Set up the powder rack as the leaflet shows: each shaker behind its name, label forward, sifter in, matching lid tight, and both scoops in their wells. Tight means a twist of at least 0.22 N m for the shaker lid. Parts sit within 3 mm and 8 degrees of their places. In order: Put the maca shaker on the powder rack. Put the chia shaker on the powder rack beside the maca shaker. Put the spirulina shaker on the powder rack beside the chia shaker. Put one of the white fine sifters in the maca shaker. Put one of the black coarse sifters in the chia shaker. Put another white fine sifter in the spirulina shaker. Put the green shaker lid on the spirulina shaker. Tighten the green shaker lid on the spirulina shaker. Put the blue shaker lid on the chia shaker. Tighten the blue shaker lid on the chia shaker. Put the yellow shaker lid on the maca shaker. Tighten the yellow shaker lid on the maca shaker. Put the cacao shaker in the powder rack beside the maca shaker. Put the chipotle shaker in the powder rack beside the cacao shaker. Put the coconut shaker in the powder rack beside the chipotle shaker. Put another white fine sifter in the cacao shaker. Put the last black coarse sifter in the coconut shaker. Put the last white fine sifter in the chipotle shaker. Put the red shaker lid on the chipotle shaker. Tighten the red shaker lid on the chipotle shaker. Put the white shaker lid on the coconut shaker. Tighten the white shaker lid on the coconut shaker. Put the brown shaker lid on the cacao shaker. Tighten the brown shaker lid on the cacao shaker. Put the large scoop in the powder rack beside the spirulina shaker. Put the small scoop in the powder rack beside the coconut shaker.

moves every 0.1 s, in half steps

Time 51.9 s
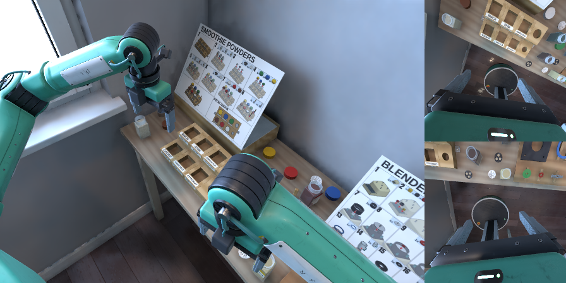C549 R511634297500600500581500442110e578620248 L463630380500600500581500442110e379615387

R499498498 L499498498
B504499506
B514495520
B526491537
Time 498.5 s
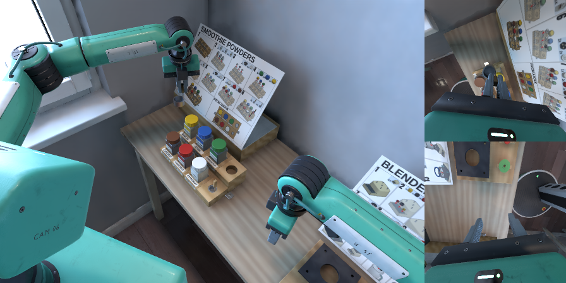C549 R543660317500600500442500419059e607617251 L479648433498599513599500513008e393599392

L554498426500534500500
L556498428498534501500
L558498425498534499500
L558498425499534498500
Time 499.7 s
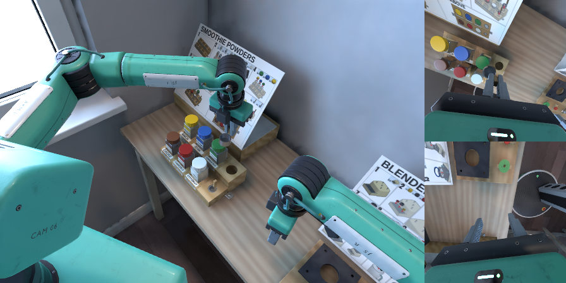C549 R543660317500600500442500419059e607617251 L518649386507599510578501438008e421598388

L526550461500524500500
L512556478499518498500
L505558488499514498500
L500552494500510500500
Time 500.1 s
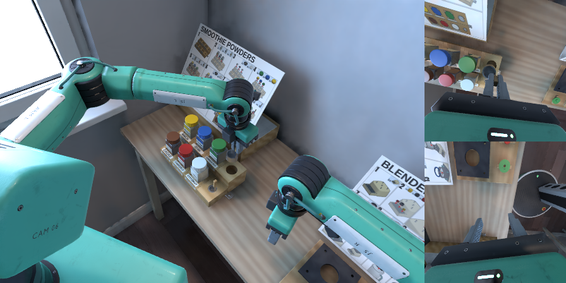C549 R543660317500600500442500419059e607617251 L522660380509599509569500427008e424605387

L499546496500506500500
L499540498500506500500
L499530498
L499520498500504500500
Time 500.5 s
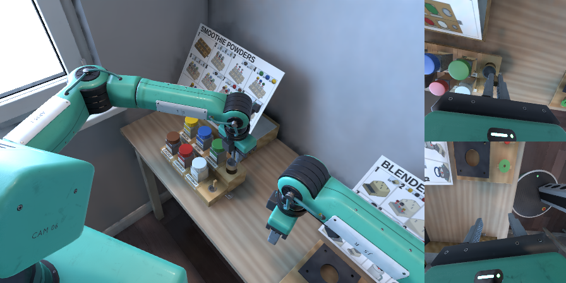C549 R543660317500600500442500419059e607617251 L523671380509599508565500424008e425610387

L497514497
L497510497
hold
L498500499
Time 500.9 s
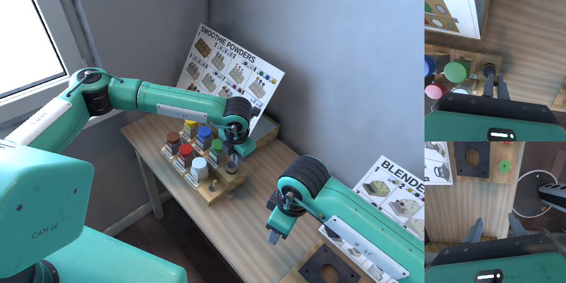C549 R543660317500600500442500419059e607617251 L523674380509599508564500423008e425612387

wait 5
L496496499
hold
hold
hold
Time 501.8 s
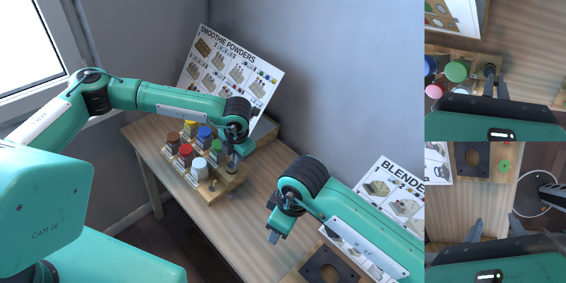C549 R543660317500600500442500419059e607617251 L522674380509599508564500423008e425612387

L498502501
L500506500
L500506500
L498504501
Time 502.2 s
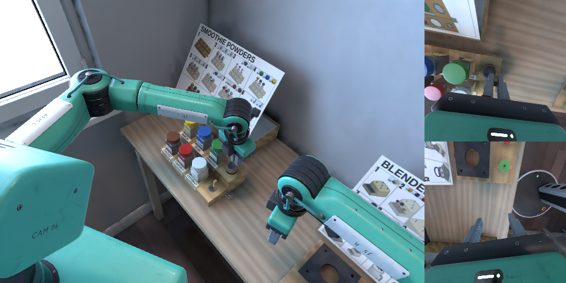C549 R543660317500600500442500419059e607617251 L523675380509599508564500423008e425612387

L498502501
hold
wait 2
L497498497
L497500497
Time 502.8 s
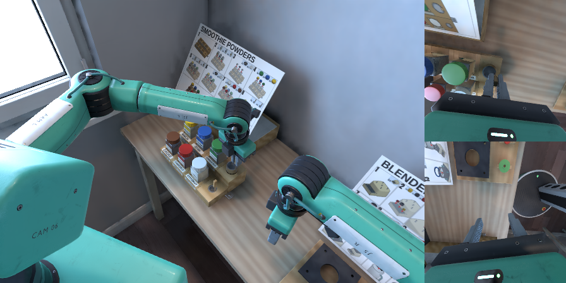C549 R543660317500600500442500419059e607617251 L523676380509599508564500423008e425613387

L498502499
L498504499
L498506499
L498506499
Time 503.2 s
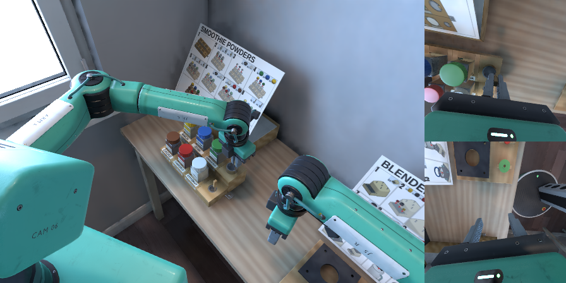C549 R543660317500600500442500419059e607617251 L523677380509599508564500423008e426614387

L498506499
L498506499
L498506499
L498506499
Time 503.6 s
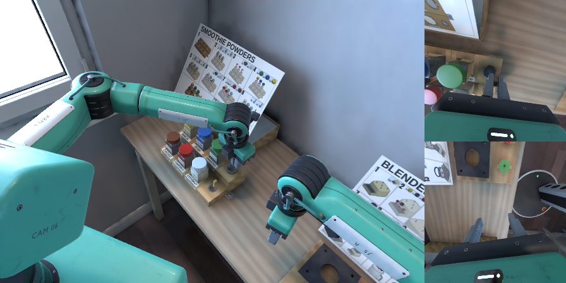C549 R543660317500600500442500419059e607617251 L523679380509599508564500423008e426614387

L498506499
L498506499
L498504499
L498504501
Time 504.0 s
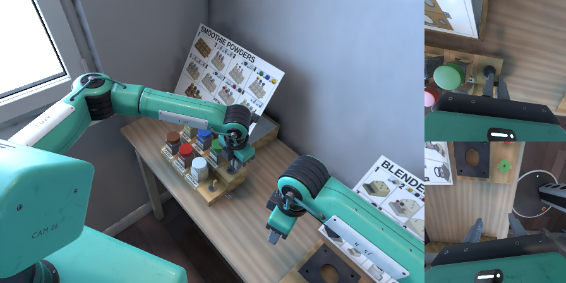C549 R543660317500600500442500419059e607617251 L523680380509599508564500423008e426615387

L498506501
L498506501
L498504501
L498506501
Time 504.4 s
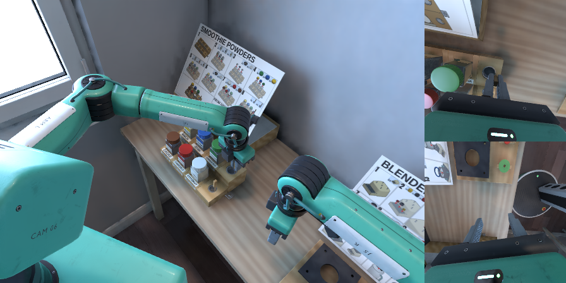C549 R543660317500600500442500419059e607617251 L523682380509599508564500423008e426616387

L498508501
L498498499
hold
hold
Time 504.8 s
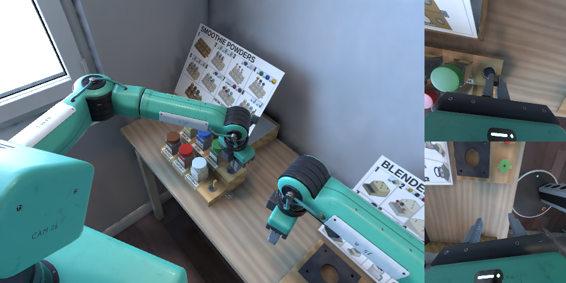C549 R543660317500600500442500419059e607617251 L523682380509599508564500423008e426616387

hold
hold
hold
L498498501500500500524
hold
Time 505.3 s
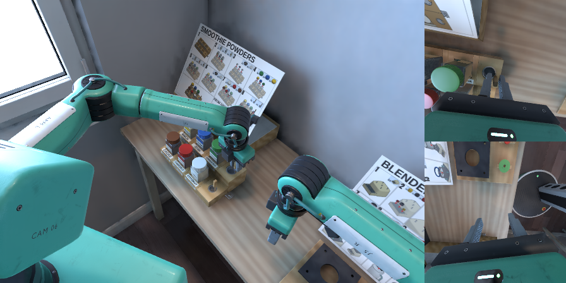C549 R543660317500600500442500419059e607617251 L523682380509599508564500423027e426616387

hold
hold
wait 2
L497490497
L495482497
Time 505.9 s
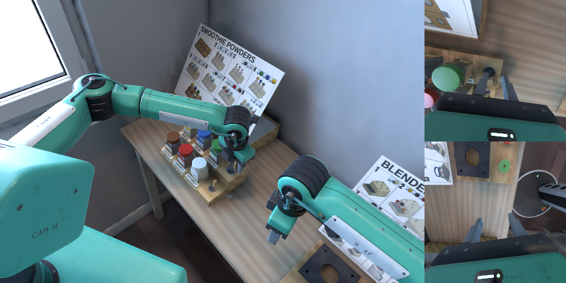C549 R543660317500600500442500419059e607617251 L523681380509599508564500423032e426616387

L495468495
L493456496
L490442495
L484432494499500498504
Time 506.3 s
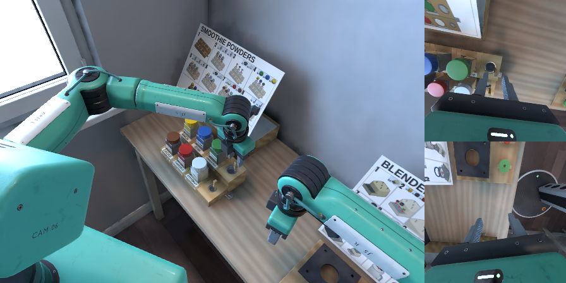C549 R543660317500600500442500419059e607617251 L522670379509599508564500423032e425611387

L467428493
L448430492500500500507
L430446495
L416464499500500500507
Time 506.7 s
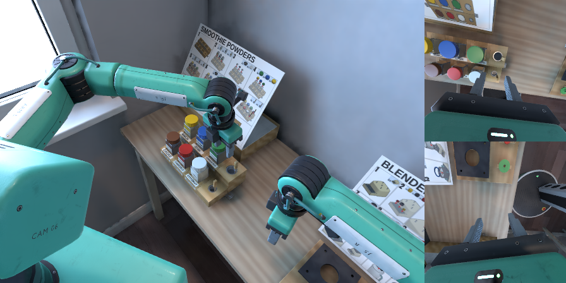C549 R543660317500600500442500419059e607617251 L509657378510599508564500423050e414603390

L410474497
L407478495500500500507
L410480497
L412482496499500502505
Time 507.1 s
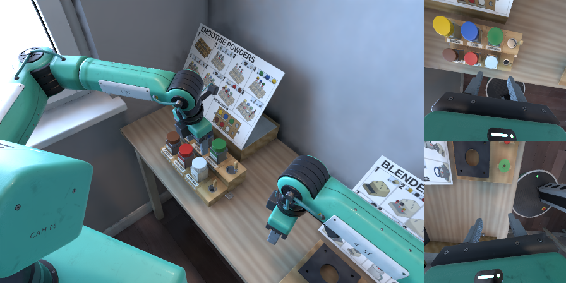C549 R543660317500600500442500419059e607617251 L490652378510599508564500423062e395601393

L416482497
L425484499500500500504
L437486497
L447486496500500500503
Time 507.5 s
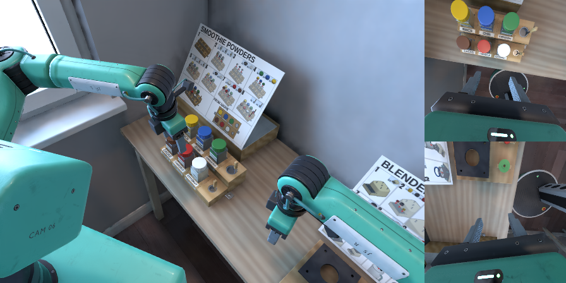C549 R543660317500600500442500419059e607617251 L476649377510599508563500423066e379600392

L456488498
L466492497499500502500
L477496498
L485496498
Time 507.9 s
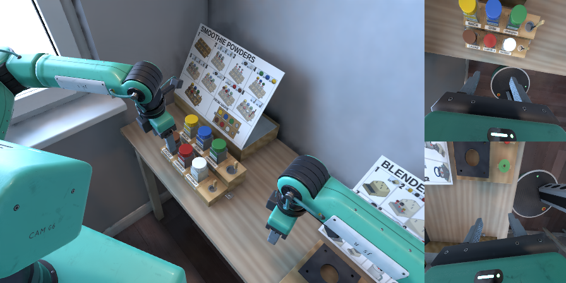C549 R543660317500600500442500419059e607617251 L468648377510599508563500423069e372600391

L491496498
hold
hold
L498500499
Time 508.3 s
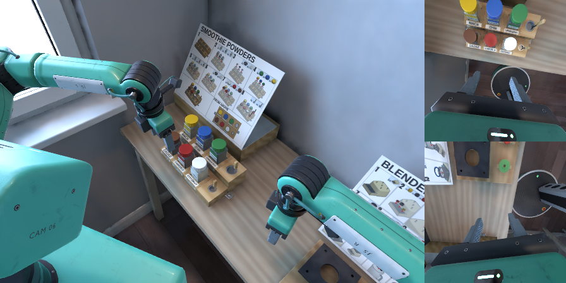C549 R543660317500600500442500419059e607617251 L468647377509599508563500423069e372600391

hold
hold
hold
hold
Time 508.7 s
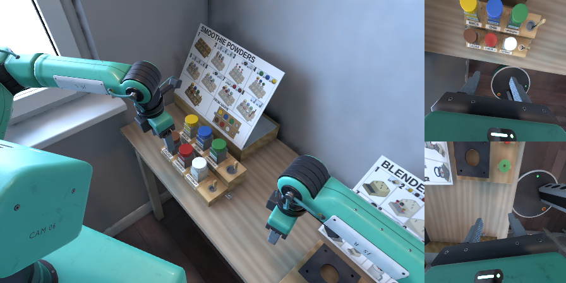C549 R543660317500600500442500419059e607617251 L468648377509599508563500423069e372600391

done
